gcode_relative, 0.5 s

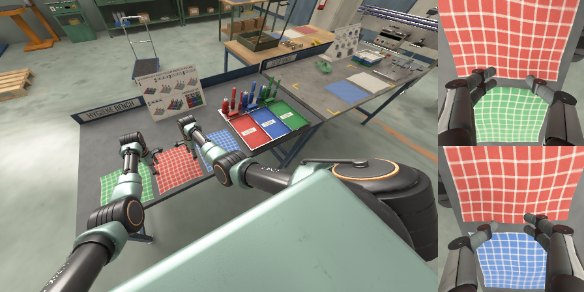R 598 -106 59, -4 6 -100, 100 0 -4, 44, tips 0 -31 146, 12 29 147, -12 30 146. L 602 100 63, -3 -5 -100, -100 0 3, 50, tips 0 34 145, 12 -33 146, -12 -33 146. Base. Head -27 54. Camera 123 -36 772, 52 -27 -81, -45 -89 0

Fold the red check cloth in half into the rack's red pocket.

T1 G91 G1 X-0.9 Y1.0 Z0.7 A0.0 B0.0 C0.0 S43.7
T2 G91 G1 X-0.4 Y1.0 Z0.2 A0.0 B0.0 C0.0 S49.6
